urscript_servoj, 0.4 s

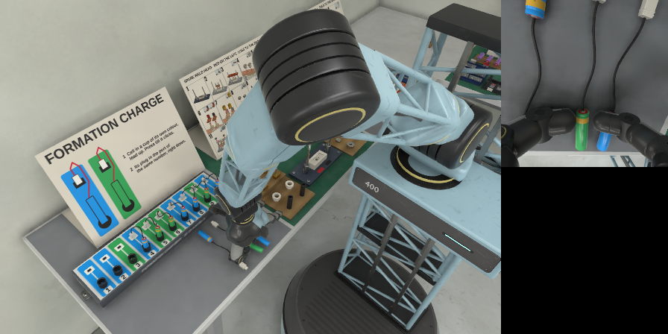R joints 1 54 -35 134 69 21 67, 365 -261 8, -20 -6 -98, -93 -29 21, 17, tips 0 -21 158, 30 123 158, 0 19 160, -30 118 163. Torso joints 579. Base. Camera 779 184 915, -48 -52 -70, -74 67 1
servoj([0.0256, 0.9342, -0.6149, 2.3356, 1.1960, 0.3602, 1.1757])
rq_move(227)
set_thumb([0.000, -0.021, 0.158])
set_index([0.030, 0.123, 0.158])
set_middle([0.000, 0.019, 0.160])
set_ring([-0.030, 0.118, 0.163])
set_torso([0.579])
set_base([0.000, 0.000, 0.0000])

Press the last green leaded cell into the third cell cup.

servoj([0.0216, 0.9380, -0.6170, 2.3345, 1.1931, 0.3618, 1.1814])
rq_move(245)
set_thumb([0.000, -0.016, 0.157])
set_index([0.030, 0.125, 0.157])
set_middle([0.000, 0.012, 0.160])
set_ring([-0.030, 0.124, 0.157])
